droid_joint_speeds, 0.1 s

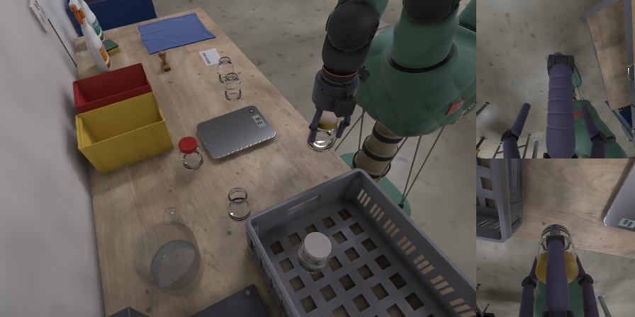R joints 69 -14 28 110 -12 38 -15, 159 -552 1065, 0 0 -100, -71 -71 0, 60. L joints -32 48 1 74 -18 69 40, 555 -105 1168, 0 0 -100, 0 -100 0, 102. Torso joints 330. Camera 489 -896 1520, -59 22 -78, 42 91 -6

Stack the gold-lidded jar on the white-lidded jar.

[-0.30, 0.42, -0.19, -0.57, -0.05, 0.39, 0.27, 0.59, 0.00, -0.01, 0.00, 0.01, 0.00, 0.00, 0.00, 0.00, 0.000]
